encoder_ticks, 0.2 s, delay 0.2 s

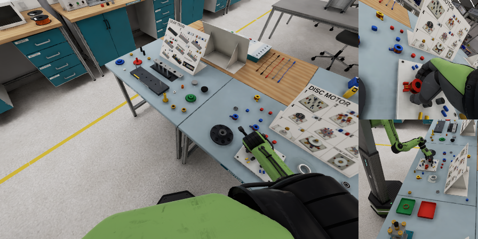R joints -18 39 105 -89 97, 320 -454 32, 0 0 -100, 9 -100 0, 46, tips 15 16 125, 24 78 126, 5 76 124, -10 40 66. Torso joints 794. Base. Head -10 56. Camera 118 -10 737, 55 -10 -83, -18 -98 0
1848,2489,3248,1040,3148,46,15,16,125,24,78,126,5,76,124,-10,40,66,794,0,0,2048,1932,2688

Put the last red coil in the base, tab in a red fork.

1854,2484,3232,1056,3139,55,15,16,125,23,78,126,9,93,126,-10,40,66,811,0,0,2048,1932,2688
